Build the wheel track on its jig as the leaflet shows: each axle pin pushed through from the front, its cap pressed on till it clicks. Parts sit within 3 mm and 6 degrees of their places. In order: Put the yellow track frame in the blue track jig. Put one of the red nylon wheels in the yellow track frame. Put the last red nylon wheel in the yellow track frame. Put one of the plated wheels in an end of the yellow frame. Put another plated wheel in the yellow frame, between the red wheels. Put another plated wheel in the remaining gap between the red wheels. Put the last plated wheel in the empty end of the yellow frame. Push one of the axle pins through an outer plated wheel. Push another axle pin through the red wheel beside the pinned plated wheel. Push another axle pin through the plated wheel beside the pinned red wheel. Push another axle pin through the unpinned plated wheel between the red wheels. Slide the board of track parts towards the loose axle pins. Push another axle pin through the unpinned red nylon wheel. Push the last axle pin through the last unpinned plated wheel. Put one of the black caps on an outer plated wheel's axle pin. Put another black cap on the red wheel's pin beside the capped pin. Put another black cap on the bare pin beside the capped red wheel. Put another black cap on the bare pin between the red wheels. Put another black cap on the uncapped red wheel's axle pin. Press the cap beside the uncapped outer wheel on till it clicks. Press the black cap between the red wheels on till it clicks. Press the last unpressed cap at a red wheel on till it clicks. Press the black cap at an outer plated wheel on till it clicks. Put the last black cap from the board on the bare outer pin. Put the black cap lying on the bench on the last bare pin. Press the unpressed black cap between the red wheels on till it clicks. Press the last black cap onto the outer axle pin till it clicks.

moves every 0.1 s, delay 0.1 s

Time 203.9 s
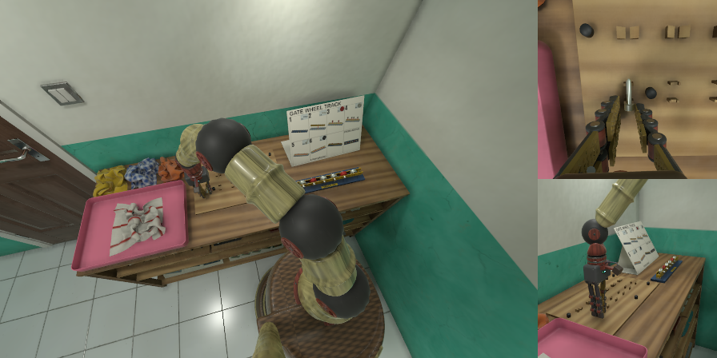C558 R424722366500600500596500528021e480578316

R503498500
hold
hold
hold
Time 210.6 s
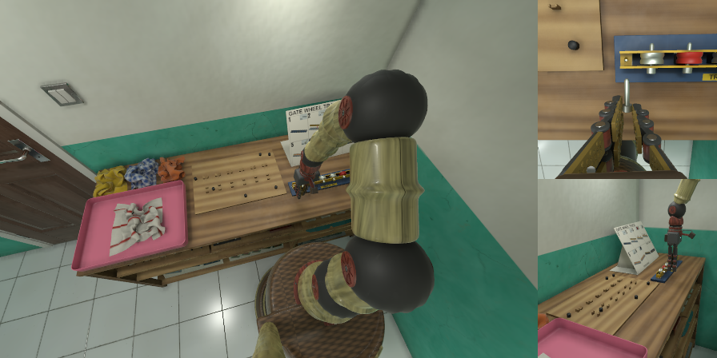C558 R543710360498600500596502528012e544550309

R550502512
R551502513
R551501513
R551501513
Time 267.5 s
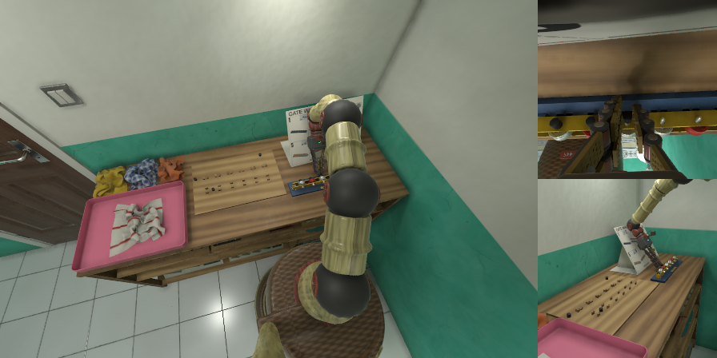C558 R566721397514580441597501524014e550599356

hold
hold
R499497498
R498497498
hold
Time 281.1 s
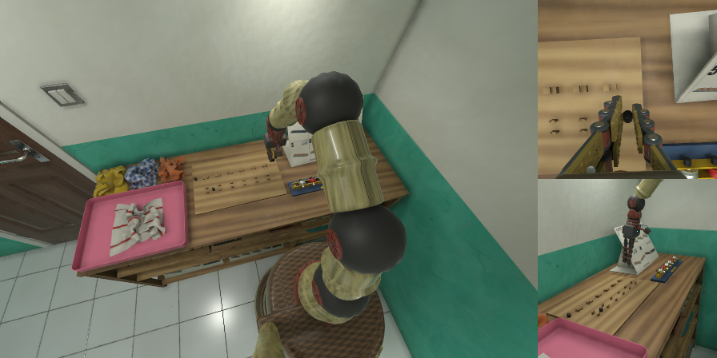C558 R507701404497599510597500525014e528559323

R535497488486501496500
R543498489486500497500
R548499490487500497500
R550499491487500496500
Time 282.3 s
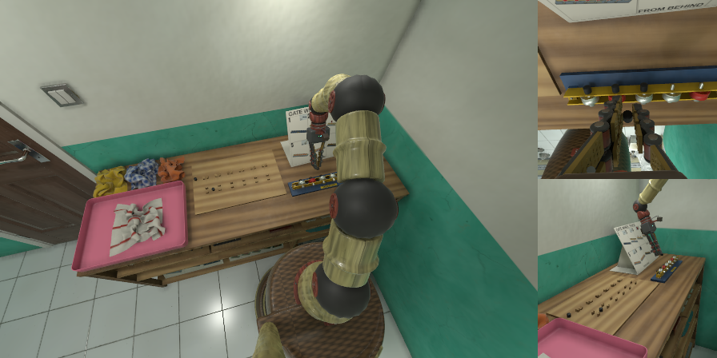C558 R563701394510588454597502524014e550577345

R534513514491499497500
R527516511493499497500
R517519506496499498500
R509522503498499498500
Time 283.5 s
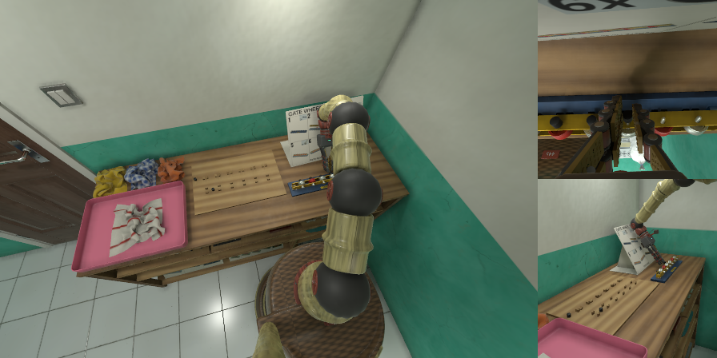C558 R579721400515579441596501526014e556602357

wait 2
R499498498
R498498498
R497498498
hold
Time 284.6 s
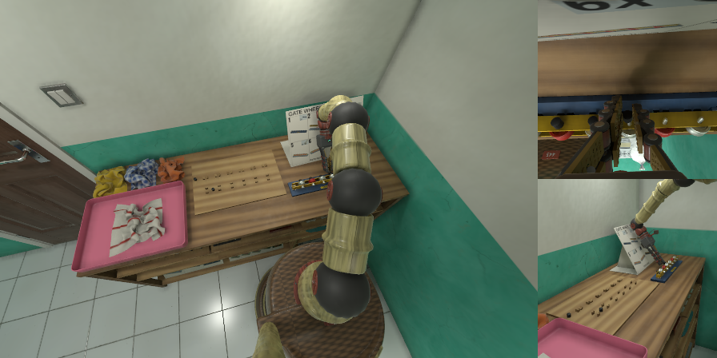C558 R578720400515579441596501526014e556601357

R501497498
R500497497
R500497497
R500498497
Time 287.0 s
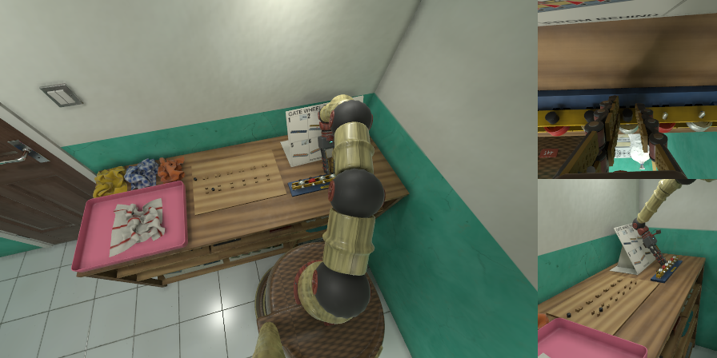C558 R579720397515579441596501526023e557599356

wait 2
R499494501
R498490502
R498484503501500500500
R497478502502501500500
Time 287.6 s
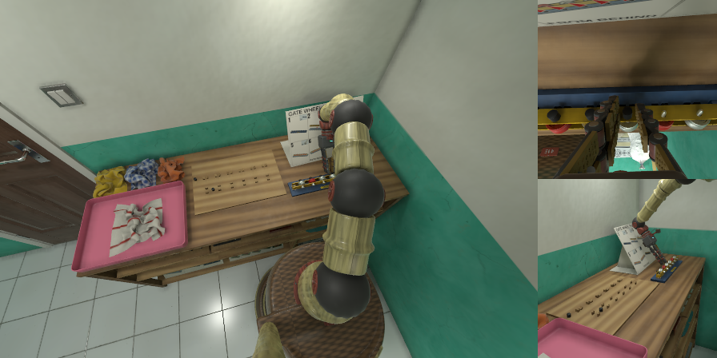C558 R579718398515579441596501526023e557597355

R494470501503501501500
R489468497504502501500
R476473491506502501500
R462480485507501502500
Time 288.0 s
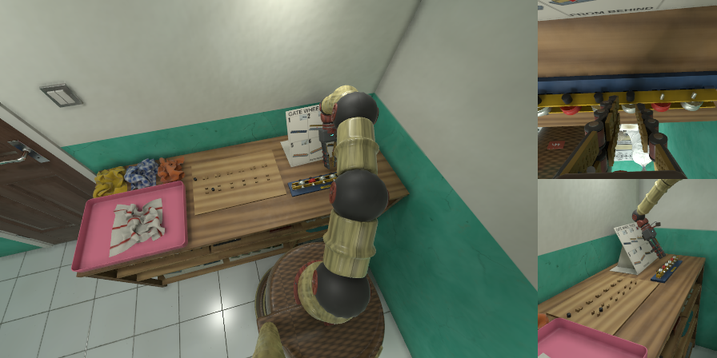C558 R576706398513583446597500524023e554585349

R454485482508500502500
R451488481508500503500
R450491482508499503500
R449494485508498504500
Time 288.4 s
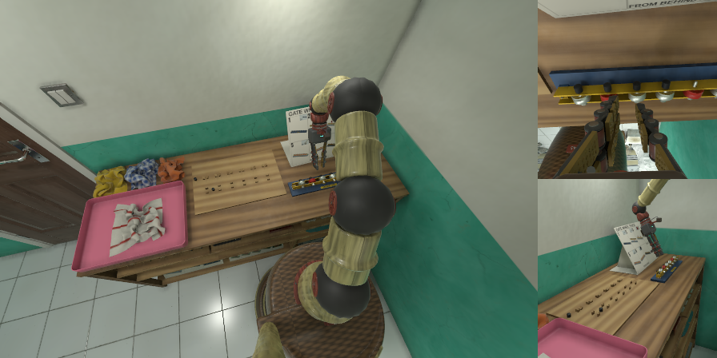C558 R556701391511589456597500525023e544570339

R448496488509497504500
R448497489509496504500
R448497489510496504500
R448498489510496505500
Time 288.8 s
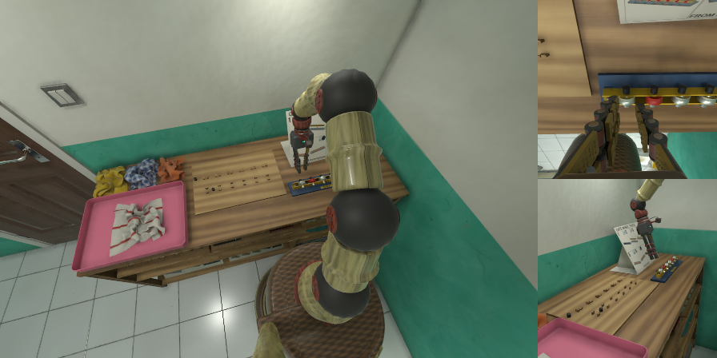C558 R534700387509595469595501530023e534561329

R448498490509495505500
R448499490509495504500
R448499491510496505500
R448499490510496505500
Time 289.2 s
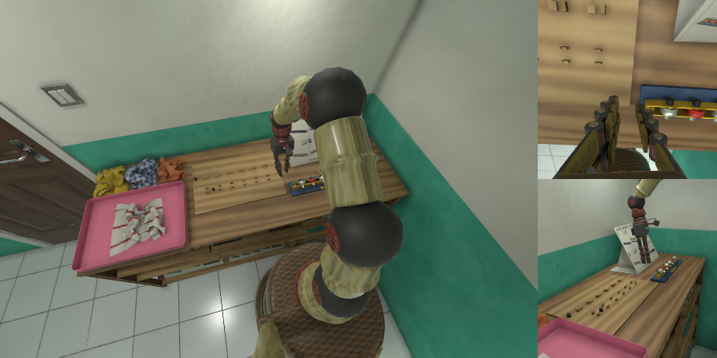C558 R511700383506599484593501537023e525556320

R449498490509496505500
R449498490509495505500
R452500492510495505500
R456502492511495506500
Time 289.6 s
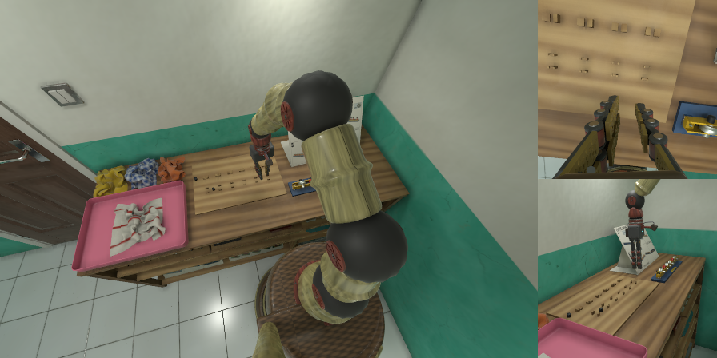C558 R489700379500600499590500543023e517554313

R462503494512495507500
R468504495513494508500
R470504497514494509500
R470504497514494509500
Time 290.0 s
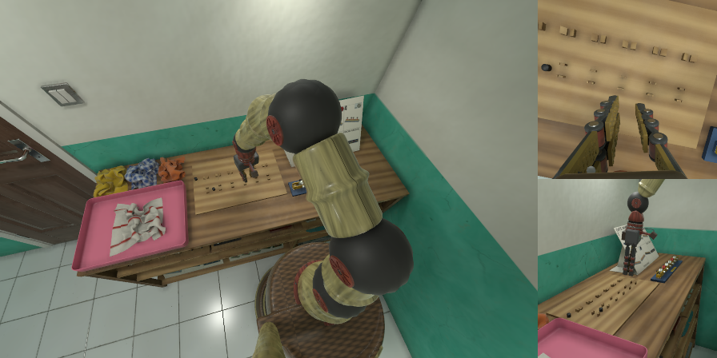C558 R473702377491598517586500550023e514553306

R470504497514494510500
R470504497514494510500
R470505496514494510500
R469505496513494510500
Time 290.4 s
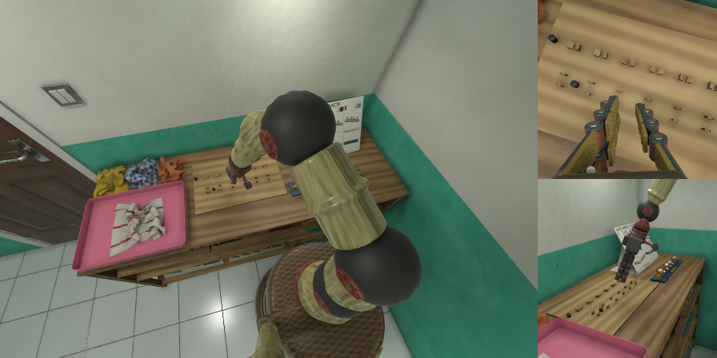C558 R459704376475590535582500558023e511556302

R469505495513495510500
R469504495513495510500
R470505495513495510500
R471507496512495510500
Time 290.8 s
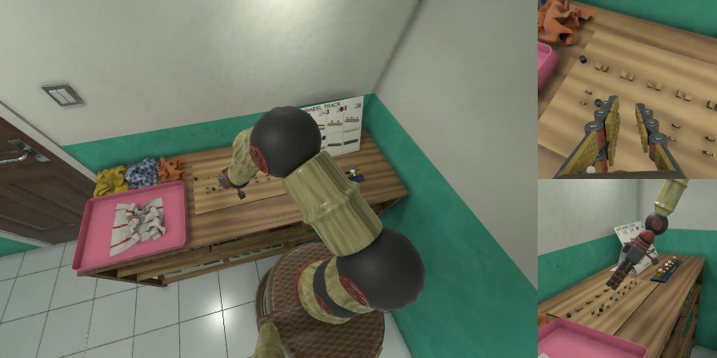C558 R446707375461578549577499564023e505562302

R474512496510495509500
R477517497508495508500
R482520497506496507500
R487520497504498505500
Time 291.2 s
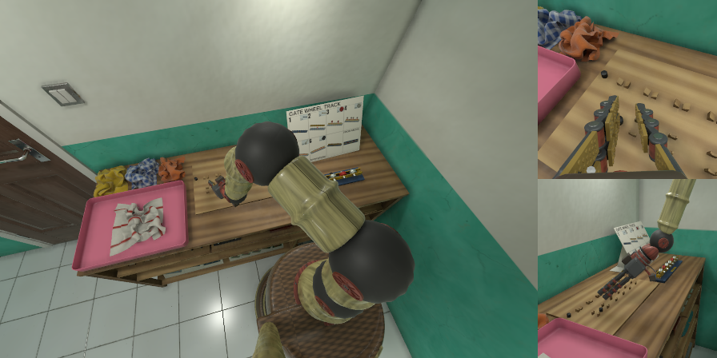C558 R435713373449565556573499568023e498573305

R493517498503499503500
R498514499
R501509500
R502505500
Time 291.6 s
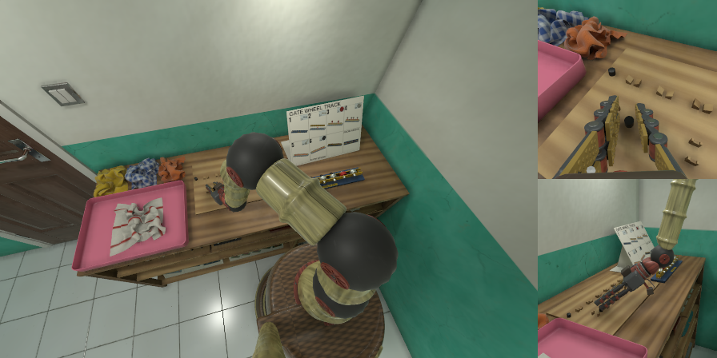C558 R432721373446562557572499569023e495580308

hold
hold
hold
hold
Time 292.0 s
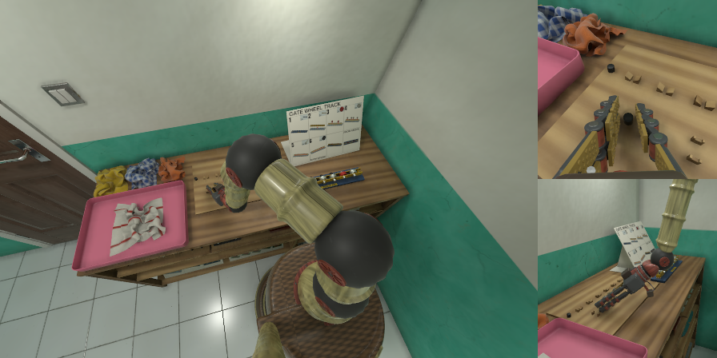C558 R432722373446562557572499569023e494580308

hold
R502498501
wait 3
R502499499
hold
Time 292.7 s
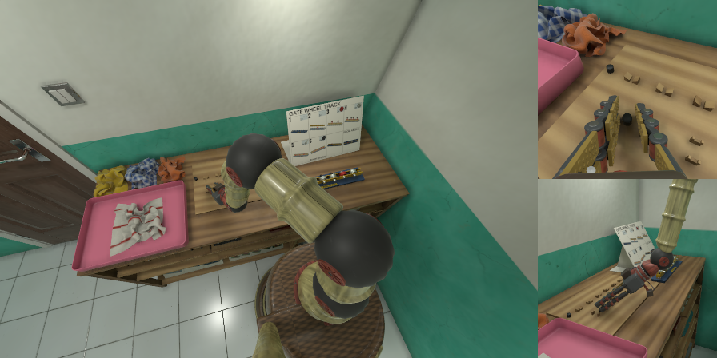C558 R432722373446562557572499569023e494580308

R502499499
R502499499
R502500499
hold
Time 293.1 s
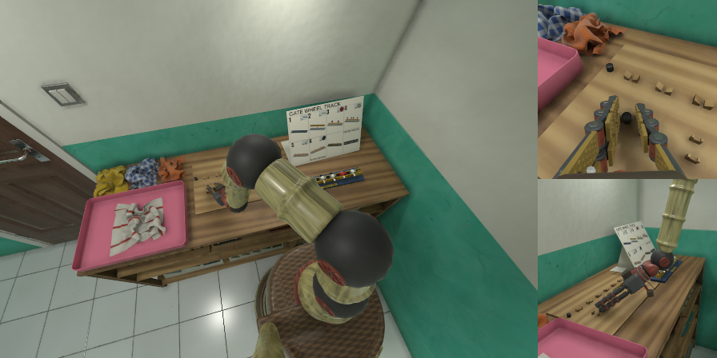C558 R432723373446562557572499569023e494581309

R501499500
R501499500
hold
R501499499
hold
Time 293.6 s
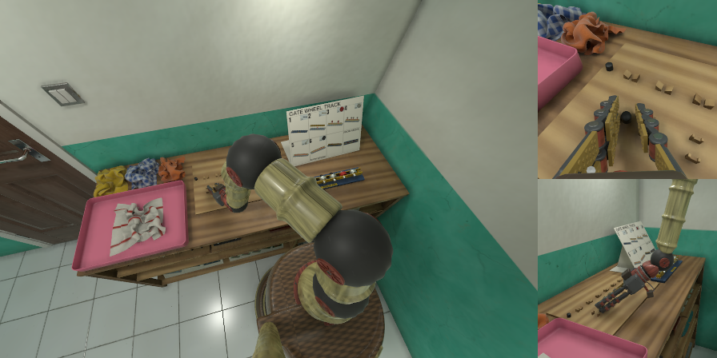C558 R432723373446562557572499569023e494581309

R501499499
hold
R501499499
hold
R501500499
hold
R501498499
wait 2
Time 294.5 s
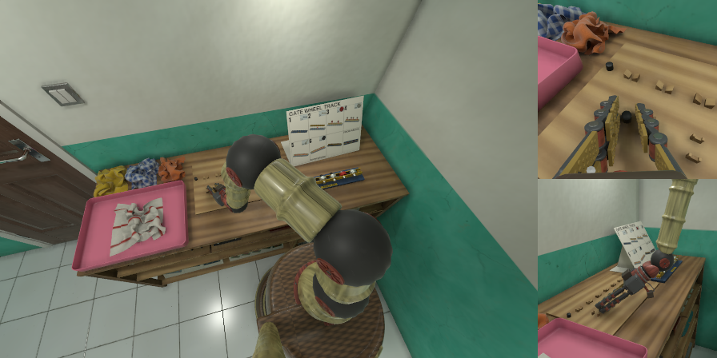C558 R432723373446562557572499569023e494581309

hold
hold
hold
R501498500500500500488
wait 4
R501498499
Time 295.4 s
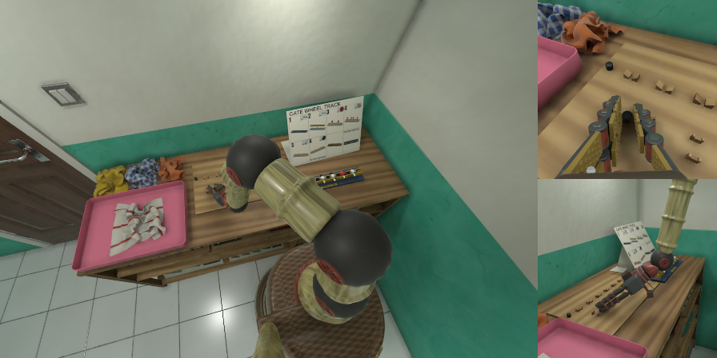C558 R432723373446562557572499569014e494581309

hold
R501498499500500500496
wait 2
R503494500
R505490500499500499500
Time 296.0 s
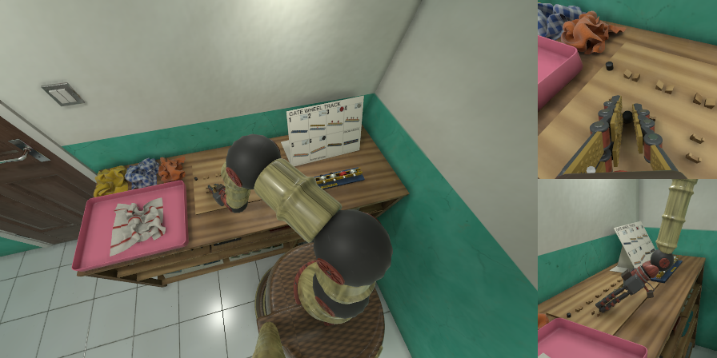C558 R433723373446562557572499569014e495581308

R508485500498501498500
R511480500497502497500
R514475501496502497500
R516473502495502496500
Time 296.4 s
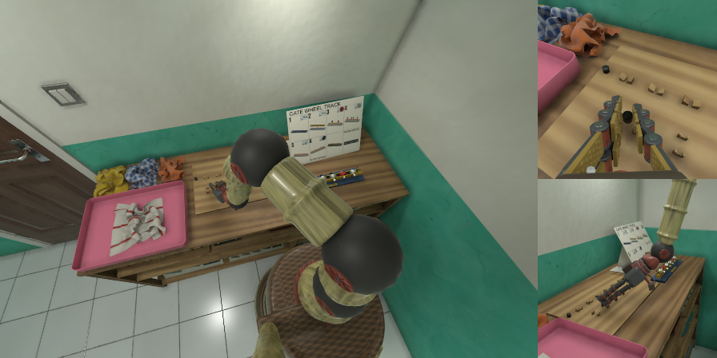C558 R437715373449566555573500568014e499572306

R521476502493503494500
R525480502491504492500
R528486503490505491500
R529491504489505490500
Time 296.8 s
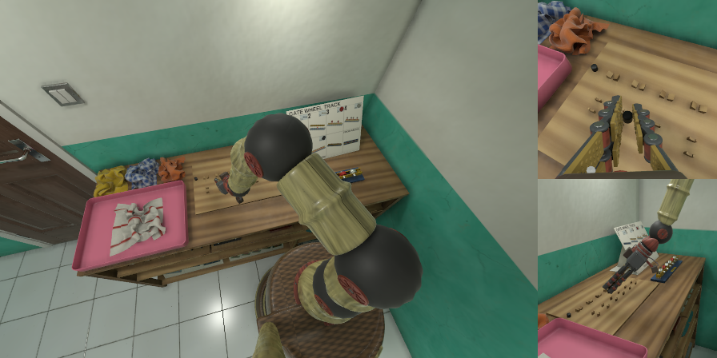C558 R446707375459577549577500564014e507561302

R530493503488505490500
R531493503487505490500
R532493503487505491500
R532493503487505491500
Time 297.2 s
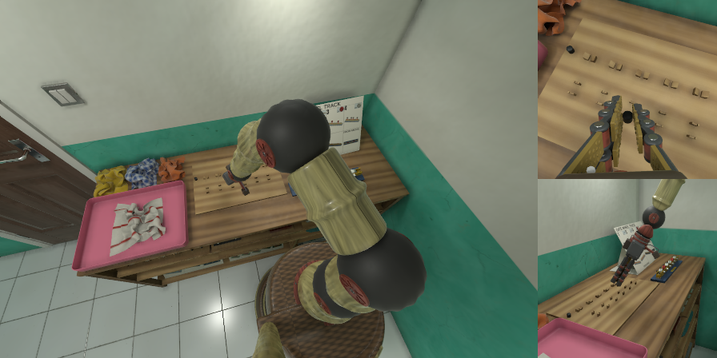C558 R459705376474590536581500558014e511556303

R533494503487506491500
R534494504487506491500
R532492503487506491500
R531492503486506491500
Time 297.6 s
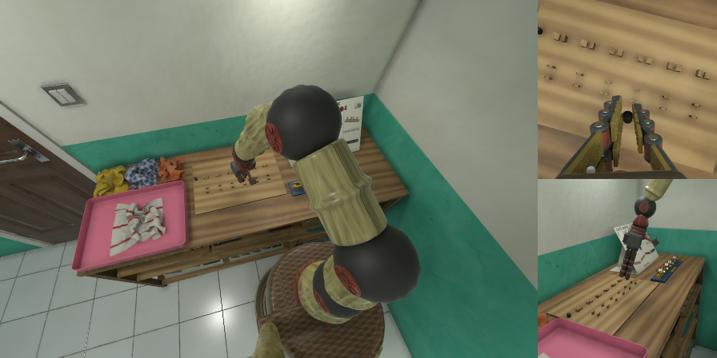C558 R472702377488597519586501551014e514553306

R533493504487506492500
R535495504488506493500
R540496505489505495500
R545497508490504496500
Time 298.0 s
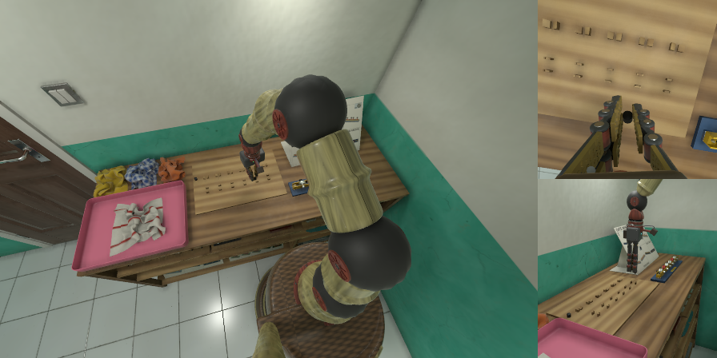C558 R487700379498600502590501544014e518553312

R548498509492503496500
R549499509493503496500
R549499509493504496500
R549500509492504496500
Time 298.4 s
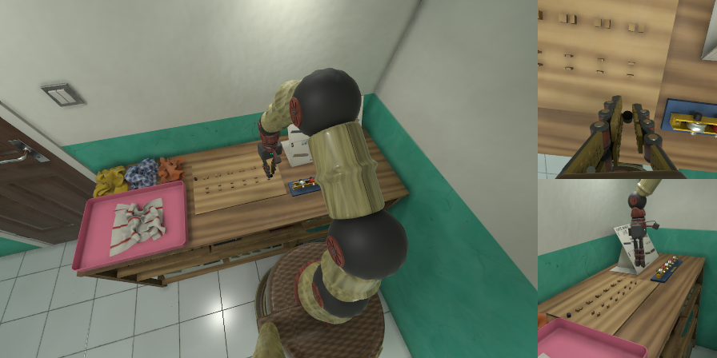C558 R507700383502599489592502539014e526555319

R549500510492503496500
R549499509492503497500
R549499508493504497500
R550498508493504496500
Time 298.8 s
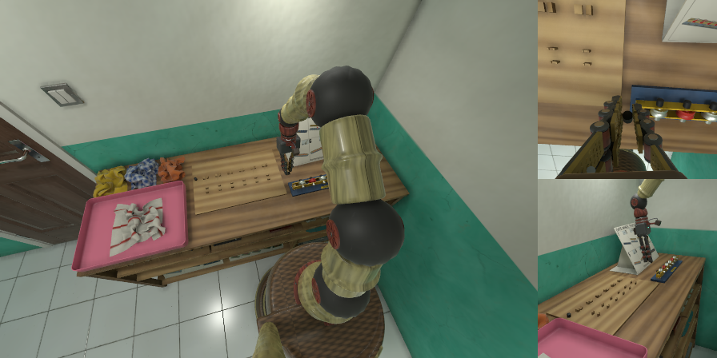C558 R528700386505597478594503534014e534559327

R550498508493503496500
R549499509493503496500
R548499509492503496500
R548499508492503496500
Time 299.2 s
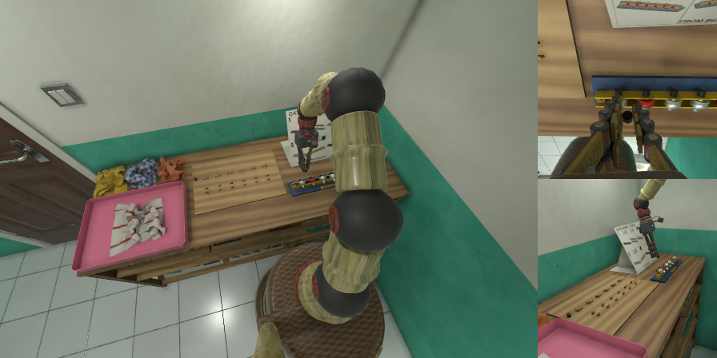C558 R549700390508594466596502529014e543565334

R548500509493503497500
R548501510493503497500
R547504513492502496500
R545506516492500496500
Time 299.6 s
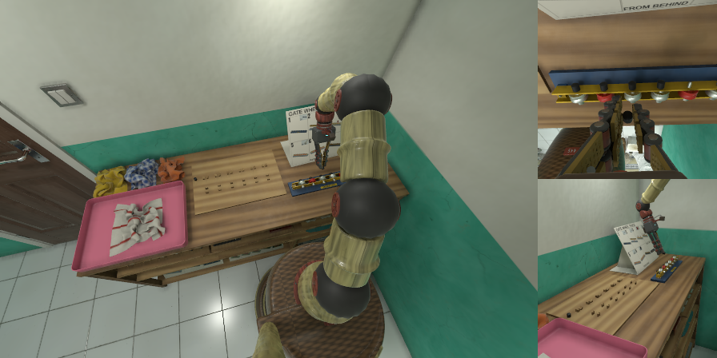C558 R569701395510589455597502524014e553575343

R542508518492499497500
R540508518493500497500
R535510515494500497500
R528512511495499498500
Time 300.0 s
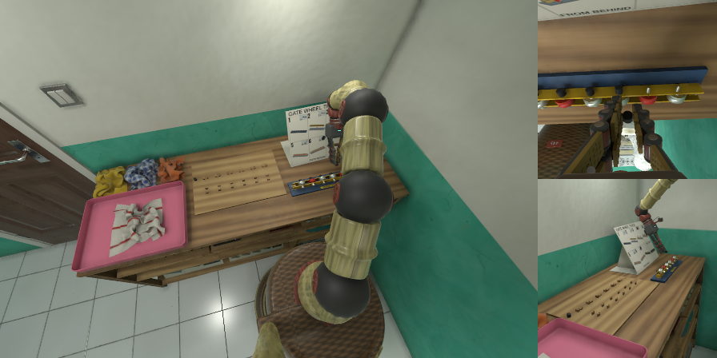C558 R586705402512583445597501523014e561591352

R518518506496498498500
R509522503
R503522500499499499500
R501519499
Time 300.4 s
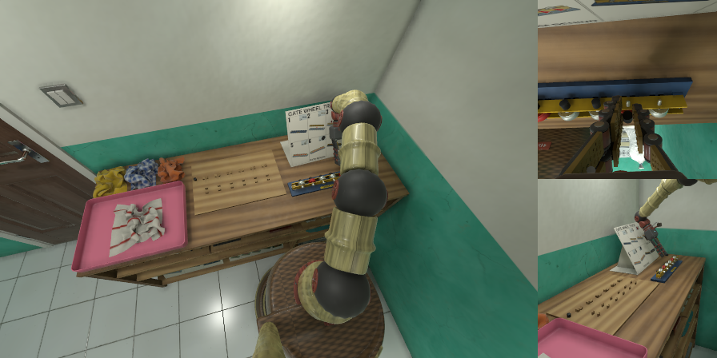C558 R592714405514580441597501525014e564602357

R500516498500499500500
R500511497
R500505498
hold
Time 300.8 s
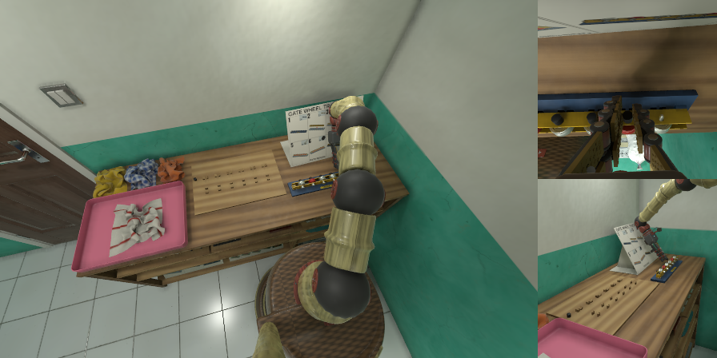C558 R592719404515580441597501526014e564606358

R499498499
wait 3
R499498498
R498498498
hold
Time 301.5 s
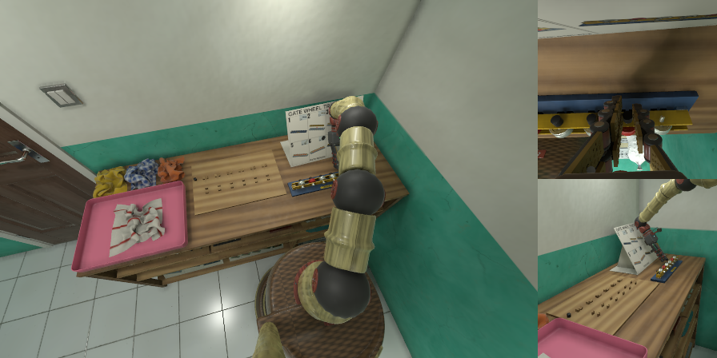C558 R592719404515580441597501526014e564606358

hold
hold
R499500498
R499501498
hold
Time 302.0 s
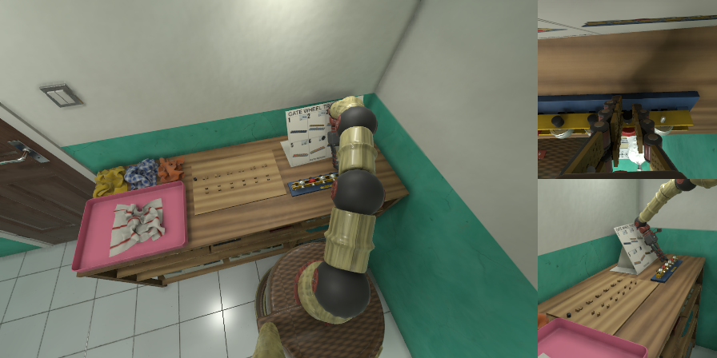C558 R592720404515580441597501526014e564606358

hold
hold
R500499498
hold
R500499498
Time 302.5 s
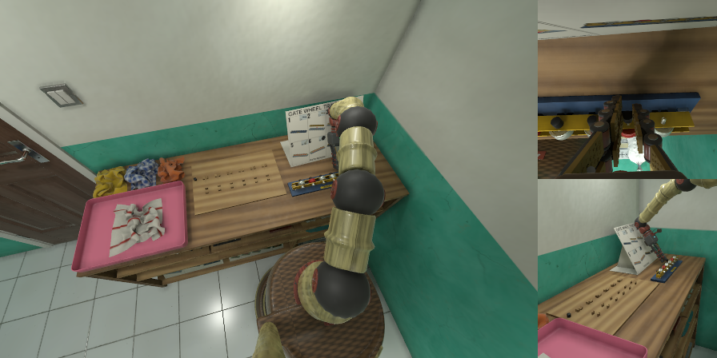C558 R592721404515580441597501526014e564606358

R500499497
R500498496
R500498496
R500498496
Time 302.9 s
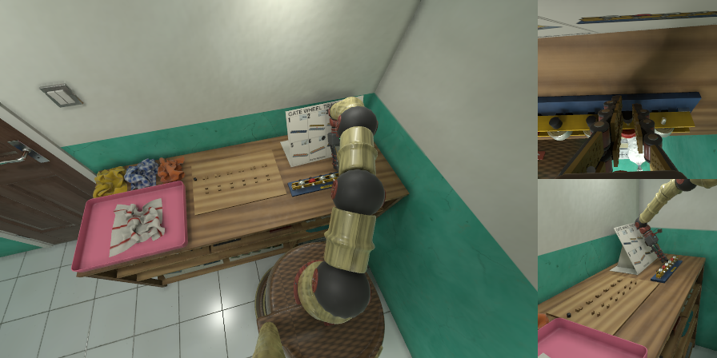C558 R592721403515580442597501526014e564606358

R500499496
R500498497
R500498497
R500498496
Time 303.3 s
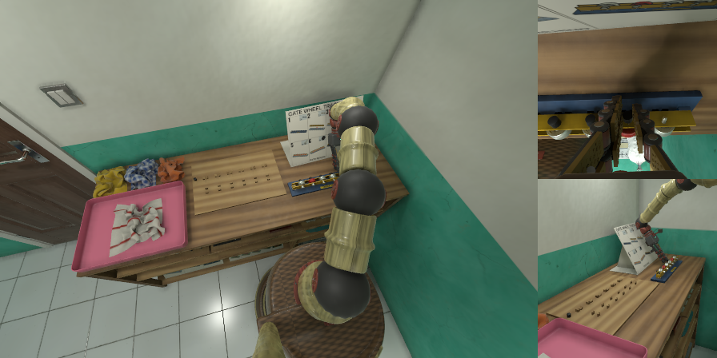C558 R592721402515580441597501526014e564605358

hold
R500498497
R500498497
R500498497
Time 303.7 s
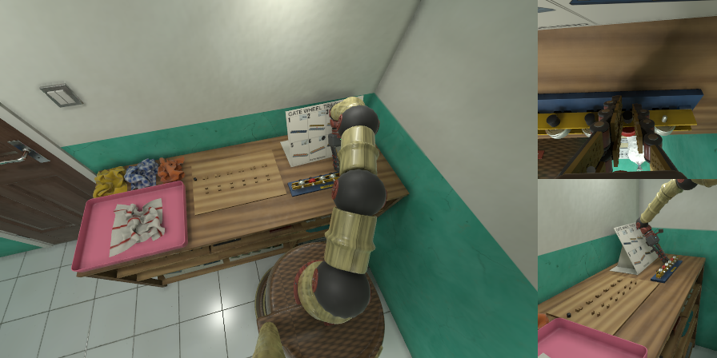C558 R593721401515580441597501526014e564605357

R500498497
R500498496
hold
R499498497
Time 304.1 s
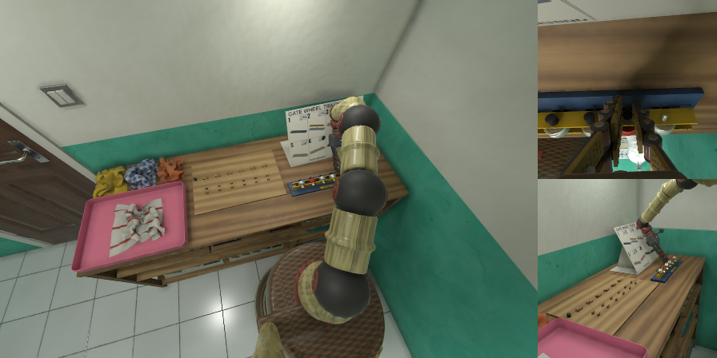C558 R593721401515580441597501526014e564604357

hold
hold
hold
hold
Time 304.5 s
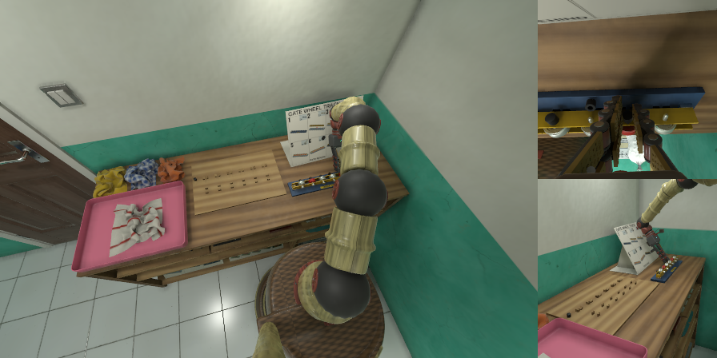C558 R593721400515580441597501526014e564604357

hold
hold
hold
hold
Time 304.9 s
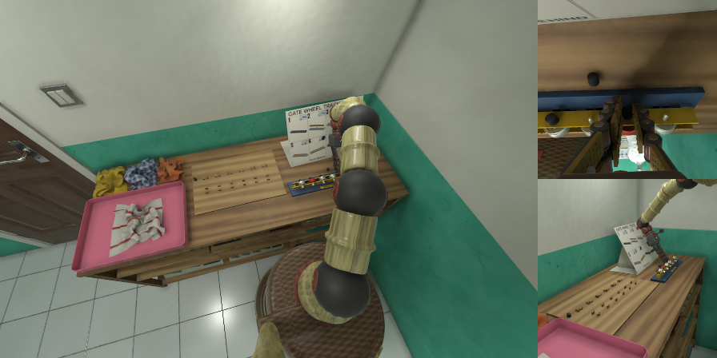C558 R593721400515580441597501526014e564604357

hold
hold
R499498500
R499498502
R499498503
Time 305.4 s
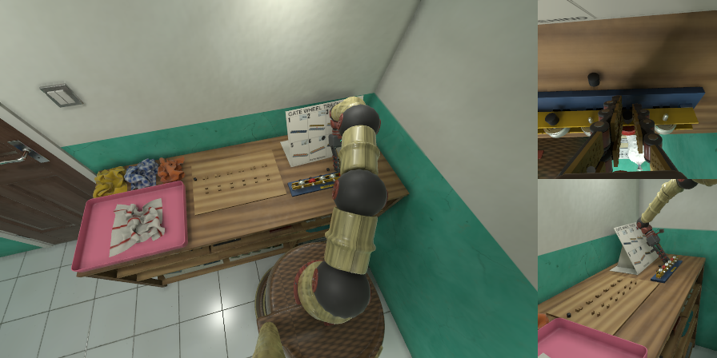C558 R593721401515580441597501526014e564604357

R498497503
R498494502
R499490501
R500485500501500500500
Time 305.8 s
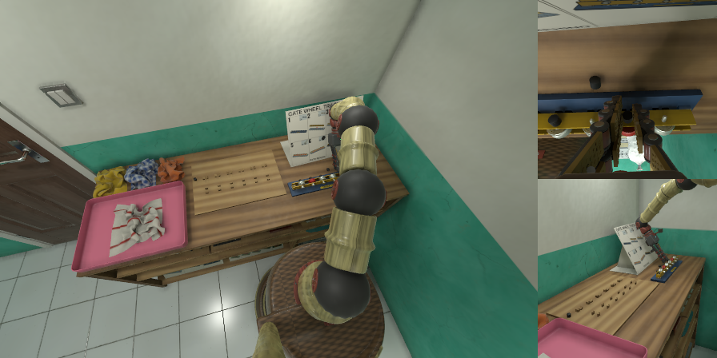C558 R592720402515580441597501526014e564604357

R501481498502500500500
R502477491506501501500
R504476486509501502500
R506476482512501503500
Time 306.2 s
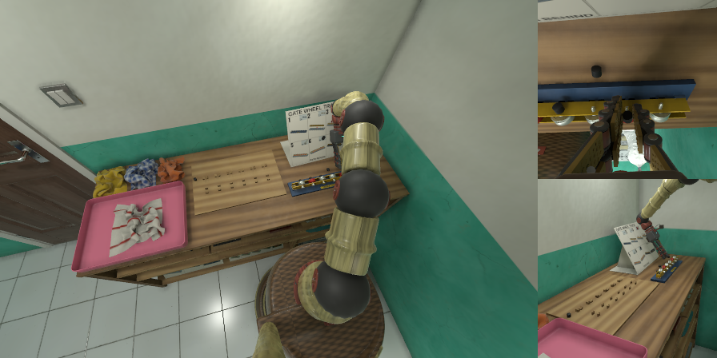C558 R593712400514583446597500525014e565591351

R506480480513501504500
R507487479514501504500
R507494477514500504500
R507498475513500504500
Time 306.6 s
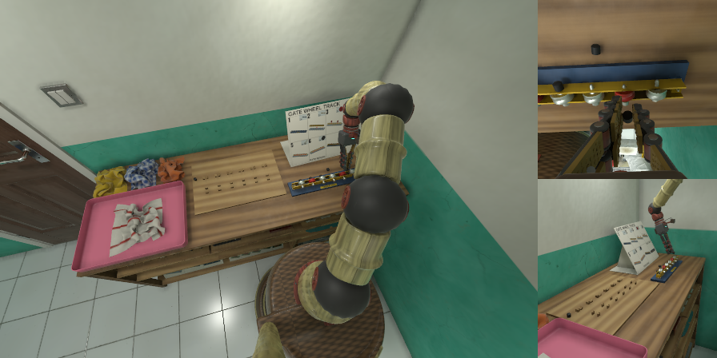C558 R596706393509593464597500524014e567573337

R508498476514500503500
R508498477514500503500
R508499477513500503500
R506504481511500503500
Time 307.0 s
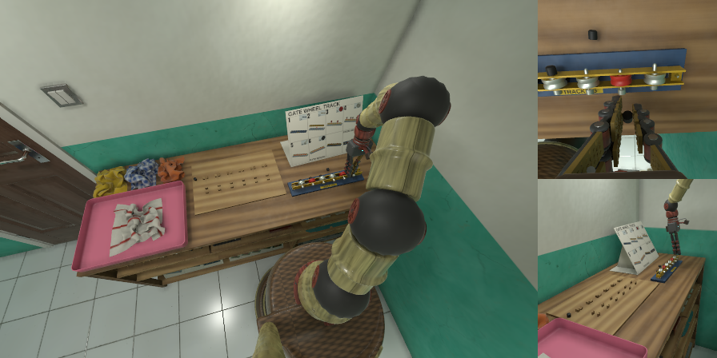C558 R600706383504599485597500525014e570562323

R504509486509500503500
R502514491506500502500
R502517494505500501500
R501517496
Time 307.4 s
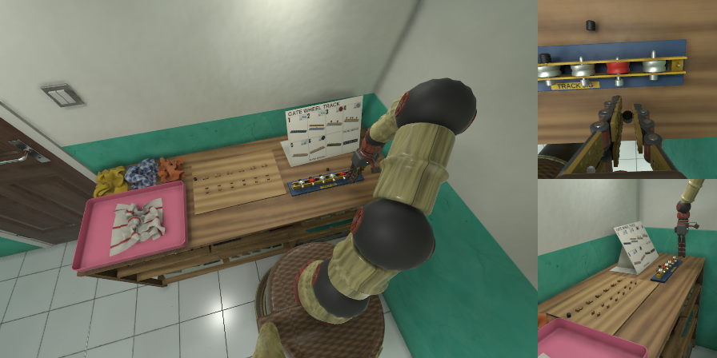C558 R602711378500600497597501525014e573562320

R500515497503500500500
R499512498
R499509499
R499506501
